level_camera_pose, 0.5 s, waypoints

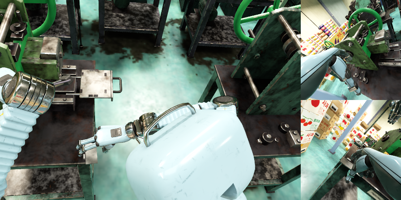R -65 915 410, -18 98 -3, -96 -18 -19, 83, tips 13 55 127, 25 154 127, 6 154 127, -9 63 72, -20 61 63. L -281 579 398, 0 100 0, 78 0 -63, 108, tips 16 -23 126, 25 -155 127, 7 -155 127, -11 -156 122, -28 -156 103. Camera 919, 13 79 60, 99 -16 0
R484729353482598497404482481083t500500500i500500500m500500500r500500500l500500500 L430645350500600500578500437108t500500500i500500500m500500500r500500500l500500500

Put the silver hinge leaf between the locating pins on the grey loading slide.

R482728352480598496404480481090t499492500m499500500l500500501
